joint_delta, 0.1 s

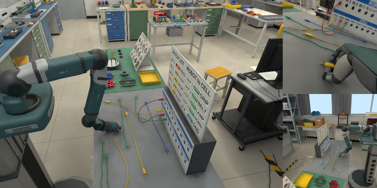R joints -14 80 122 -65 35, 427 127 -3, 9 38 -92, 98 -22 0, 11, tips 17 28 107, 18 66 108, 6 43 74. Torso joints 822. Base. Camera 354 -718 889, 24 78 -58, 96 -29 1

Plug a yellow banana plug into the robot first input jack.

R500500500500500493t500505500i500495500m500500501 B500500500
